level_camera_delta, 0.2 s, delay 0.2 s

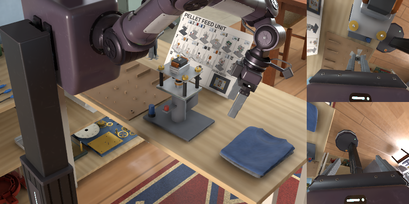R 207 706 1058, -39 91 -9, -15 -16 -98, 110. L -15 881 1698, 0 100 0, -49 0 -87, 16. Base. Camera 1914, -1 55 84, 100 1 0

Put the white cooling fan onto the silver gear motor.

R501499500500500500500 L553444443500531500491 B500500500
